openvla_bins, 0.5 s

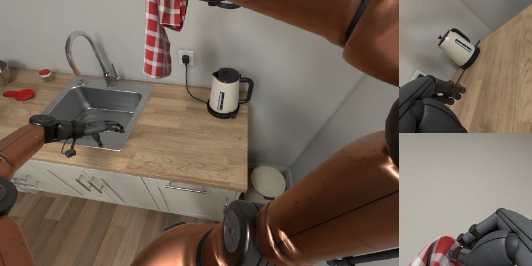R -67 -356 387, -51 -17 85, 18 -98 -8, 0, tips 15 31 104, 18 44 106, 3 42 106, -11 38 102. L -347 19 742, 21 47 86, -78 61 -14, 81, tips 13 10 103, 18 -89 104, 3 -89 105, -11 -90 102. Head -36 52. Camera 749, 0 -61 -79

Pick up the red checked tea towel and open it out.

128 128 128 128 128 128 0 128 128 128 128 128 128 128 128 128 128 128 128 128 128 128 128 128 128 255 128 128 128 128 128 128 128 128 128 128 128 128 128 128
